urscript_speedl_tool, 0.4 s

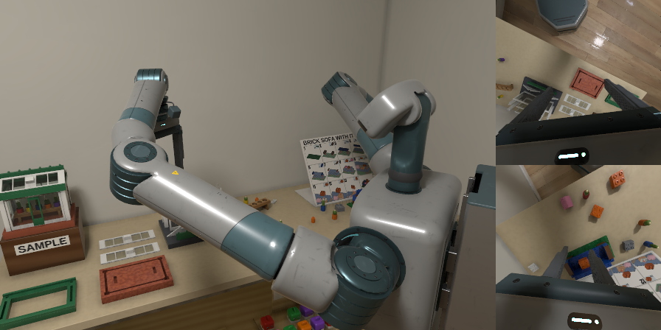R 555 643 1440, 0 100 0, -98 0 19, 51. L -248 397 984, 0 100 0, -56 0 -83, 128. Base. Camera 1561, -1 35 94, 100 2 0

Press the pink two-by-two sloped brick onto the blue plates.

speedl(in_tool([0.099, -0.061, 0.023, 0.00, 0.00, 0.70]), a=5) # right
rq_move(152) # right
speedl(in_tool([0.000, 0.000, 0.000, 0.00, 0.00, 0.00]), a=5) # left
rq_move(0) # left
set_base([0.000, 0.000, 0.000])
